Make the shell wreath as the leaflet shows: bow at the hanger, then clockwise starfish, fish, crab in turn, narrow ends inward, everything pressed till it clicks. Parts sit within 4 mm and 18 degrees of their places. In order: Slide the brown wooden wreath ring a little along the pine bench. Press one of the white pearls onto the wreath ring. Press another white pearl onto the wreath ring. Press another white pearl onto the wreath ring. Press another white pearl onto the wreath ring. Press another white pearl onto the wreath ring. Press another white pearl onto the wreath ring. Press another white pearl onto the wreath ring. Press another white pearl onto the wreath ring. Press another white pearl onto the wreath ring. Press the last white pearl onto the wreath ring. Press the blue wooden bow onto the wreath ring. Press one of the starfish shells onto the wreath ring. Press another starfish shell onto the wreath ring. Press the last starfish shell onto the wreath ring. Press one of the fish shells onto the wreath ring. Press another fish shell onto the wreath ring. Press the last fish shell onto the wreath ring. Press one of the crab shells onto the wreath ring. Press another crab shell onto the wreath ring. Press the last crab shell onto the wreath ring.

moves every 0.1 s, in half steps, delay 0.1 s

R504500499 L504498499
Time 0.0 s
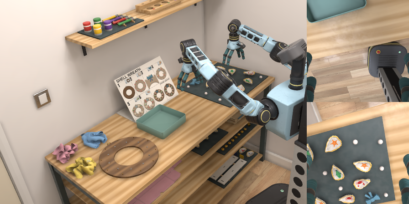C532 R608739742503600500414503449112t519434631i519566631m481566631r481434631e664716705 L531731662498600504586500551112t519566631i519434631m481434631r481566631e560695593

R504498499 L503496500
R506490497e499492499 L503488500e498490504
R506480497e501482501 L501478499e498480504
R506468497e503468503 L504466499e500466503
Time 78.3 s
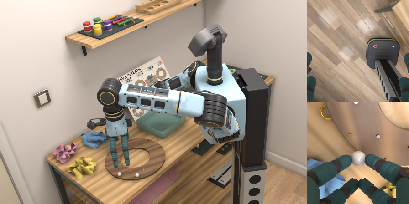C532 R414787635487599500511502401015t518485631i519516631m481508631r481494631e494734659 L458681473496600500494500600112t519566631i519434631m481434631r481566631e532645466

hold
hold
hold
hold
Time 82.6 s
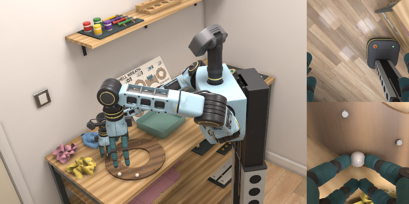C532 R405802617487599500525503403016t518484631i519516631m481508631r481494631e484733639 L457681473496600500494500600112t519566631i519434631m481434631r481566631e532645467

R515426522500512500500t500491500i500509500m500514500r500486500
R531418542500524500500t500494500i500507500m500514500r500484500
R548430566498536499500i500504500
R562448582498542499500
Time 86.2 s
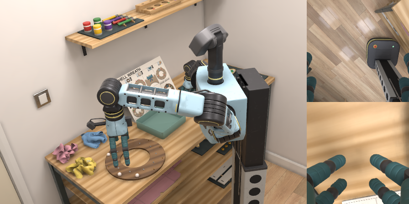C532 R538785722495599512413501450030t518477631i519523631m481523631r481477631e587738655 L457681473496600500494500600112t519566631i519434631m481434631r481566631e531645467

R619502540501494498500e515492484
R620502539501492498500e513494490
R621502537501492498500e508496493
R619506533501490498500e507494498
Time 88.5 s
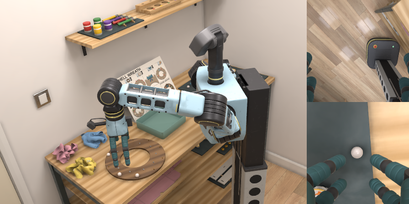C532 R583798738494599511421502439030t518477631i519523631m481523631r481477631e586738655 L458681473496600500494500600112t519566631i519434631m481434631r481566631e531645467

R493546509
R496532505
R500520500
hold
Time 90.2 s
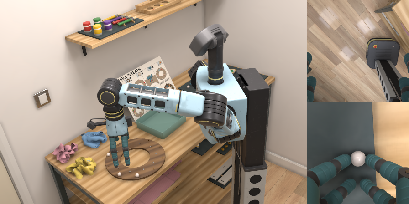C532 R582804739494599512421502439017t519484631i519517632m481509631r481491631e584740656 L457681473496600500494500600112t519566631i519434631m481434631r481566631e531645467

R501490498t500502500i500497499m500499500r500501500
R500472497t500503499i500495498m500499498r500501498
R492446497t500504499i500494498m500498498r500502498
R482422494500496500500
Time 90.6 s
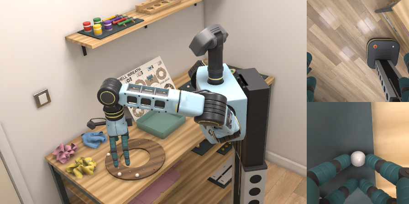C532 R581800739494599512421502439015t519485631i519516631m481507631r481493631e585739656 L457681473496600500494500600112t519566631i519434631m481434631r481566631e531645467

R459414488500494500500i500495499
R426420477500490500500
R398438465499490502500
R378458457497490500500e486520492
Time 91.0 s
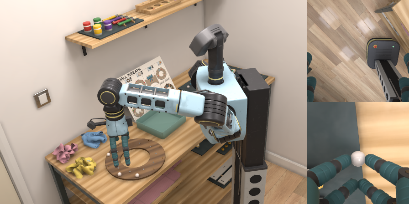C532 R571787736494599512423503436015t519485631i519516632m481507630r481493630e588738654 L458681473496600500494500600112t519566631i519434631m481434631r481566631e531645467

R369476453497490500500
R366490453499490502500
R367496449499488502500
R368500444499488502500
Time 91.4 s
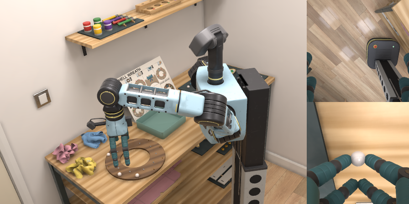C532 R549784728494599511427503432015t519485631i519516632m481507630r481493630e584742653 L457681473496600500494500600112t519566631i519434631m481434631r481566631e531645467

R369500440499488502500
R370502436499490502500
R371502434499490502500e457528509
R371502431498490503500
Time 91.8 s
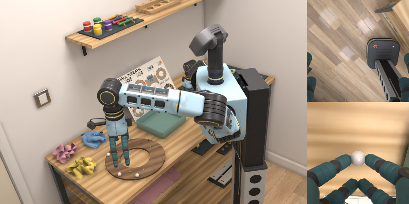C532 R527784717493599511432504427015t519485631i519516632m481507630r481493630e579746654 L457681473496600500494500600112t519566631i519434631m481434631r481566631e531645467

R372500430498488503500
R375500427499488502500
R379500425499490502500
R380500420499490502500
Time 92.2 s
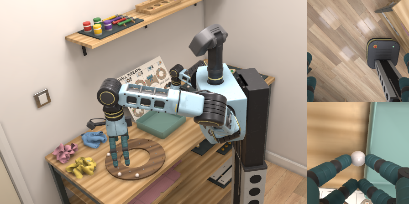C532 R505785705493599510436503423015t519485631i519516632m481507630r481493630e570750658 L457681473496600500494500600112t519566631i519434631m481434631r481566631e531645467

R382500417499490502500e431520517
R384498414499488502500e426520513
R387498411499488502500
R390496410499488502500
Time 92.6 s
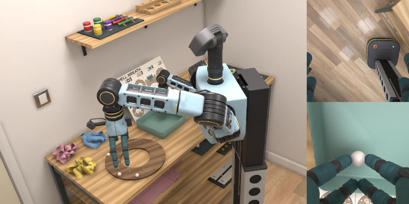C532 R488785693492599510441503420015t519485631i519516632m481507630r481493630e561752660 L457681473496600500494500600112t519566631i519434631m481434631r481566631e531645467

R392496407500490503500
R396496405499490502500
R398496404499490502500
R399496402499490502500
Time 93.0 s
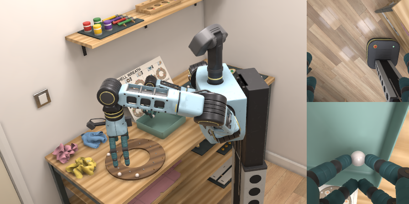C532 R467784675492599509446503416015t519485631i519516632m481507630r481493630e543755662 L457681473496600500494500600112t519566631i519434631m481434631r481566631e531645467

R401496399499488502500e405508476
R404498396498488503500e405508466
R408498394498488503500
R409498393498490503500
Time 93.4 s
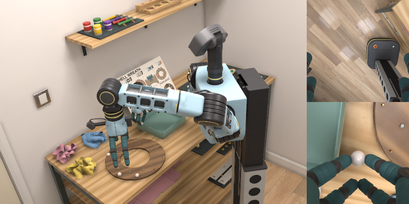C532 R452784660491599509451503413015t519485631i519516632m481507630r481493630e530755659 L457681473496600500494500600112t519566631i519434631m481434631r481566631e531645467

R412498392499490502500
R411500389499490502500
R414500386500488503500
R419498383500488503500
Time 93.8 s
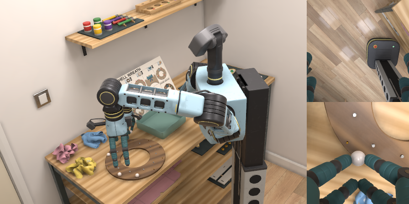C532 R435784639491599508457503410014t519485631i519516632m481507630r481493630e511754648 L457681473496600500494500600112t519566631i519434631m481434631r481566631e532645467

R423496381499488502500
R428496382499490502500
R429500380498490503500
R430508379498490503500
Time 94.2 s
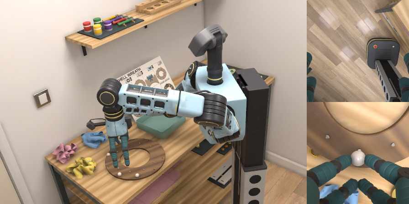C532 R422784619490599508462503408014t519485631i519516632m481507630r481493630e498749636 L457681473496600500494500600112t519566631i519434631m481434631r481566631e532645467

R433520378498488503500
R439536383499488502500
R453548404499490502500
R471556436499490502500
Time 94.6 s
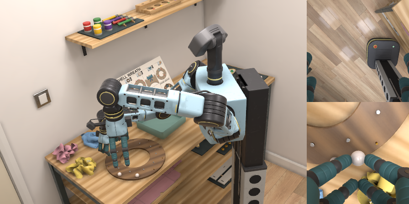C532 R412789602490599507467503406014t519485631i519516632m481507630r481493630e490742626 L457681473496600500494500600112t519566631i519434631m481434631r481566631e532645467

R488550467
R496536489
R500520497
hold
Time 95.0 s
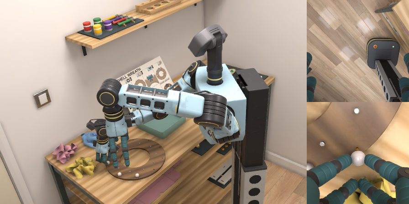C532 R409797596490599506471503404014t519485631i519516632m481507630r481493630e486737618 L457681473496600500494500600112t519566631i519434631m481434631r481566631e532645466

hold
hold
hold
hold
R505498504
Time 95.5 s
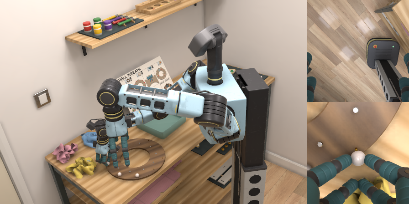C532 R409797595489599506471503404014t519485631i519516632m481507630r481493630e486737618 L457681473496600500494500600112t519566631i519434631m481434631r481566631e532645466

R505496504
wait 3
R503500502
R505502504
R505506504
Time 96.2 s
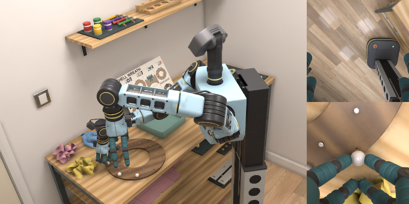C532 R409797596489599506471502404014t519485631i519516632m481507630r481493630e486737618 L457681473496600500494500600112t519566631i519434631m481434631r481566631e532645466

R505508504
R503510502
R503512502
R503512502
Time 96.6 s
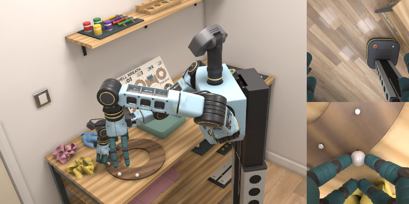C532 R409798596489599506471503404014t519485631i519516632m481507630r481493630e487737618 L457681473496600500494500600112t519566631i519434631m481434631r481566631e532645466

R503512502
R503512502
R503512502
R503514502
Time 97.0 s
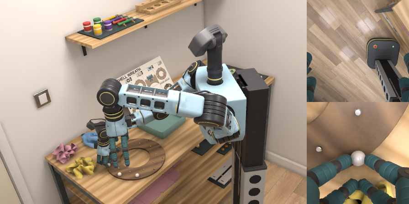C532 R409801596489599506471503404014t519485631i519516632m481507630r481493630e487737618 L457681473496600500494500600112t519566631i519434631m481434631r481566631e532645466

R503514502
R503510502
hold
hold
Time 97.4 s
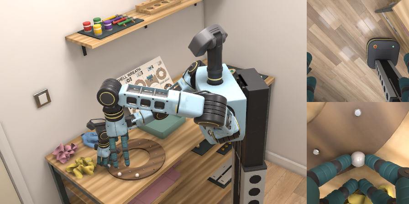C532 R409803596489599506471502404014t519485631i519515631m481507630r481493630e486737618 L457681473496600500494500600112t519566631i519434631m481434631r481566631e532645466

hold
R503500502t500501500i500497499m500499500r500501500
R503498502i500499500
R503496502t500499500i500502500m500502500r500498500
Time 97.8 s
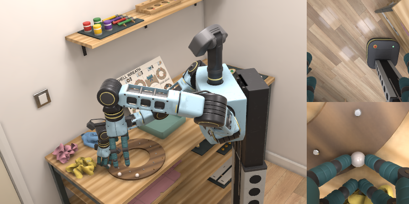C532 R409803596489599506471502404015t519485631i519515631m481507631r481493631e486737618 L457681473496600500494500600112t519566631i519434631m481434631r481566631e532645467

R503494502t500496500i500504500m500504500r500496500
R505486504t500493500i500507500m500509500r500491500
R505476504t500490500i500510500m500514500r500486500
R503470502t500495500i500505500m500513500r500487500
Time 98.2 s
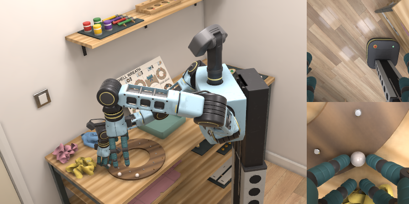C532 R409801596489599506471502404024t519480631i519520631m481512631r481488631e487738618 L457681473496600500494500600112t519566631i519434631m481434631r481566631e532645467

R502470501
R502478501
hold
hold
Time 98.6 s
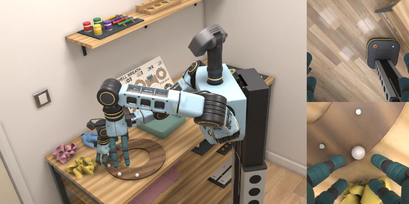C532 R409797596489599506471502404032t519476631i519524631m481523631r481477631e487738619 L457681473496600500494500600112t519566631i519434631m481434631r481566631e532645466

hold
Rt500506500i500493500m500495501r500505501
Rt500512500i500487500m500489501r500511501
Rm500489500r500511500
Rt500504499i500493498m500494498r500506498
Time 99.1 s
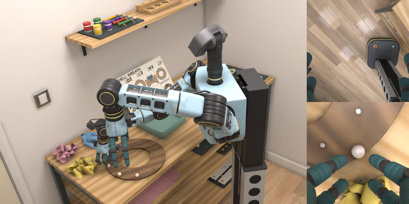C532 R409797596489599506471503404017t519484631i519517632m481518632r481482632e487738619 L457681473496600500494500600112t519566631i519434631m481434631r481566631e532645466

Rt500503499i500497499m500496499r500504499
Rt500504499i500494498m500494498r500506498
Rt500502501i500499501m500498501r500502501
Rt500502499i500495499m500496499r500504499
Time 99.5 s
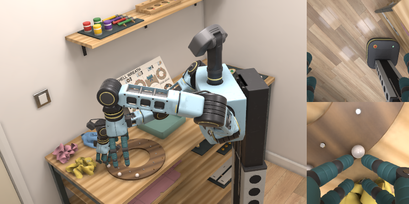C532 R409797596489599506471503404007t519488630i519511630m481512630r481488630e487738619 L457681473496600500494500600112t519566631i519434631m481434631r481566631e532645466

Rt500499500i500502501m500501501r500499501
hold
Rt500499501
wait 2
R502500501
R500504503
R500508503
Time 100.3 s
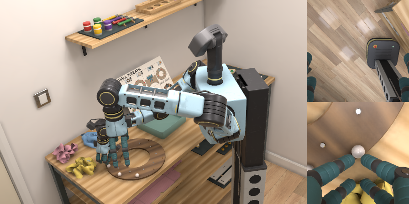C532 R409797596489599506471503404007t519489631i519511631m481511631r481489631e487737619 L457681473496600500494500600112t519566631i519434631m481434631r481566631e532645466

R500512503
R502514501
R503514502
R503510502
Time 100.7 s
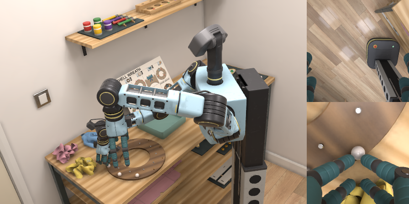C532 R409799596489599506471503404007t519489631i519511631m481511631r481489631e486737618 L457681473496600500494500600112t519566631i519434631m481434631r481566631e532645466

R503506502
hold
hold
R503496502t500496500i500504500m500504500r500496500
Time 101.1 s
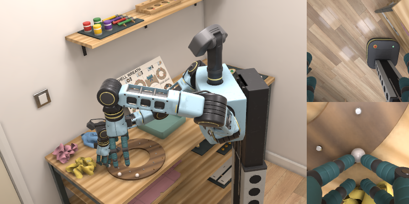C532 R409800596489599506471503404007t519489631i519511631m481511631r481489631e486737618 L457681473496600500494500600112t519566631i519434631m481434631r481566631e532645466

R503490502t500486500i500514500m500512500r500488500
R502470504t500487500i500516500
R504450508t500492500i500509500
R512432530500506500500
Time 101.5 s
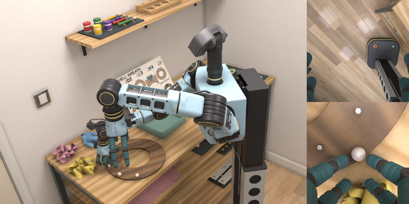C532 R409798596489599506471502404030t519477631i519523631m481520631r481480631e487737619 L457681473496600500494500600112t519566631i519434631m481434631r481566631e532645466

R525428555500514500500t500501500i500499500
R539440587500522500500
R551458609500526500500e543546562
R557476624500528500500
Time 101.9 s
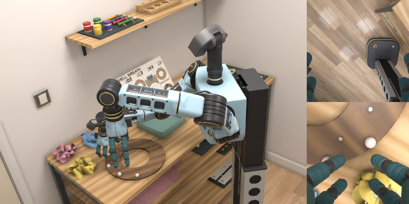C532 R413787606489599507463502407031t519477631i519524631m481523631r481477631e492744628 L457681473496600500494500600112t519566631i519434631m481434631r481566631e532645466

R561486630501530498500
R564494629501530498500
R569498626501530498500
R573500624501530498500
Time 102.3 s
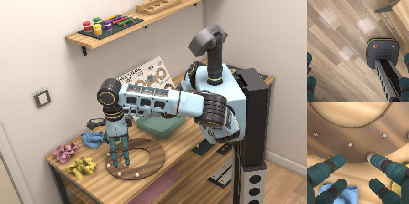C532 R423784627490599508448501415030t519477631i519524631m481523631r481477631e502751640 L457681473496600500494500600112t519566631i519434631m481434631r481566631e532645467

R577502622501530498500
R581504617501530498500
R583504614501530498500
R587502612501530498500
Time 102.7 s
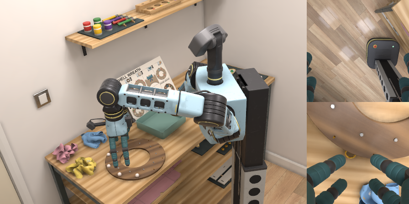C532 R436785647491599510434501425030t519477631i519524631m481523631r481477631e514755650 L457681473496600500494500600112t519566631i519434631m481434631r481566631e532645467

R590498612500530497500e574510535
R593496609501530498500e573508530
R594498607501530498500
R599500604501530498500
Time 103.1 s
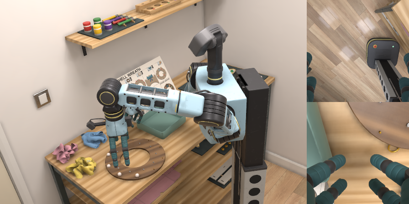C532 R451784665493599511422501438030t519477631i519524631m481523631r481477631e527756655 L457681473496600500494500600112t519566631i519434631m481434631r481566631e531645467

R600502602501530498500
R604502597501530498500
R607502594501530498500
R611498588501530498500
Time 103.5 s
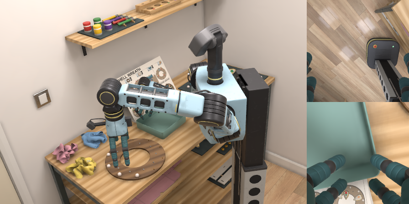C532 R468785681495599512412501452030t519477631i519524631m481523631r481477631e541757658 L457681473496600500494500600112t519566631i519434631m481434631r481566631e531645467

R614496585501530498500
R615496580501530498500e563498491
R616496579501530498500e558496487
R620498577500530497500e555496485
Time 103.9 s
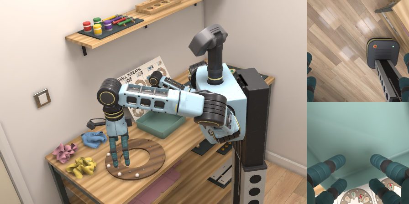C532 R484784694496599512406501466030t519477631i519523631m481523631r481477631e550756658 L457681473496600500494500600112t519566631i519434631m481434631r481566631e531645467

R623498574500530497500
R626502569501530498500
R628504568501530498500
R629504563501530498500
